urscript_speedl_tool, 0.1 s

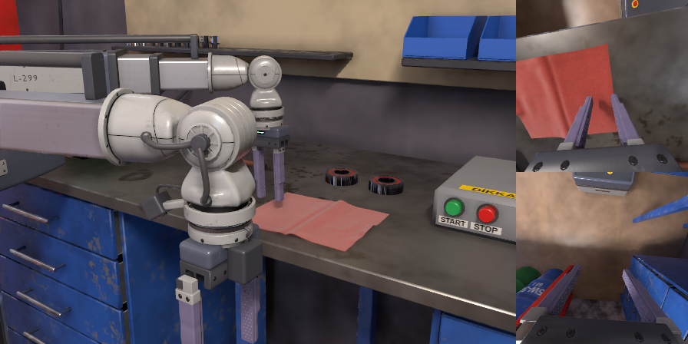R -39 345 472, 0 100 0, 58 0 81, 80. L 21 345 980, 4 100 -3, -78 5 62, 34. Camera 1279, 0 29 96, 100 1 0

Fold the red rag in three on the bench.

speedl(in_tool([0.000, 0.000, 0.000, 0.00, 0.00, 0.00]), a=5) # right
rq_move(0) # right
speedl(in_tool([-0.014, 0.050, -0.003, -0.04, 0.01, -0.13]), a=5) # left
rq_move(146) # left
